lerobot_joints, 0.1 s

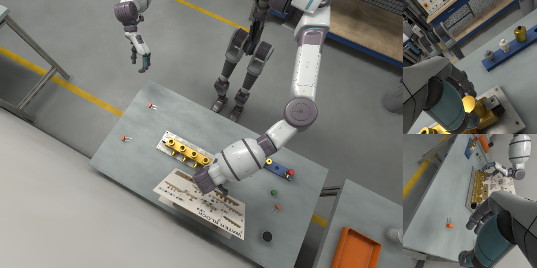R joints -2 64 13 123 86 -62 -68, 524 -398 205, 49 -9 -86, 18 98 0, 48, tips 22 24 153, 30 92 155, 6 92 154. L joints 91 27 -102 55 113 -104 -148, 720 248 97, 0 -1 -100, 100 10 0, 30, tips 22 -32 153, 35 -82 155, 9 -83 155. Torso joints 562. Camera 925 260 1219, -26 -15 -95, -56 83 2
{"right_j1.pos": -2.1, "right_j2.pos": 64.1, "right_j3.pos": 13.0, "right_j4.pos": 122.9, "right_j5.pos": 86.1, "right_j6.pos": -61.5, "right_j7.pos": -67.7, "right_grip.pos": 40, "right_thumb_x.pos": 21.5, "right_thumb_y.pos": 24.0, "right_thumb_z.pos": 153.2, "right_index_x.pos": 29.7, "right_index_y.pos": 92.2, "right_index_z.pos": 154.8, "right_middle_x.pos": 6.0, "right_middle_y.pos": 92.1, "right_middle_z.pos": 154.4, "left_j1.pos": 90.5, "left_j2.pos": 27.5, "left_j3.pos": -102.2, "left_j4.pos": 54.6, "left_j5.pos": 113.5, "left_j6.pos": -104.3, "left_j7.pos": -147.7, "left_grip.pos": 25, "left_thumb_x.pos": 21.6, "left_thumb_y.pos": -31.9, "left_thumb_z.pos": 153.2, "left_index_x.pos": 34.6, "left_index_y.pos": -82.0, "left_index_z.pos": 154.5, "left_middle_x.pos": 8.8, "left_middle_y.pos": -83.4, "left_middle_z.pos": 154.8, "t1.pos": 561.8}

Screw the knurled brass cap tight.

{"right_j1.pos": -2.0, "right_j2.pos": 64.1, "right_j3.pos": 13.1, "right_j4.pos": 123.1, "right_j5.pos": 86.1, "right_j6.pos": -61.5, "right_j7.pos": -67.6, "right_grip.pos": 40, "right_thumb_x.pos": 21.6, "right_thumb_y.pos": 23.7, "right_thumb_z.pos": 153.3, "right_index_x.pos": 29.7, "right_index_y.pos": 92.0, "right_index_z.pos": 154.9, "right_middle_x.pos": 6.0, "right_middle_y.pos": 92.0, "right_middle_z.pos": 154.5, "left_j1.pos": 90.2, "left_j2.pos": 29.3, "left_j3.pos": -101.0, "left_j4.pos": 54.8, "left_j5.pos": 117.9, "left_j6.pos": -100.9, "left_j7.pos": -138.1, "left_grip.pos": 26, "left_thumb_x.pos": 21.5, "left_thumb_y.pos": -31.8, "left_thumb_z.pos": 152.9, "left_index_x.pos": 34.4, "left_index_y.pos": -82.2, "left_index_z.pos": 154.2, "left_middle_x.pos": 8.8, "left_middle_y.pos": -83.0, "left_middle_z.pos": 153.5, "t1.pos": 561.2}
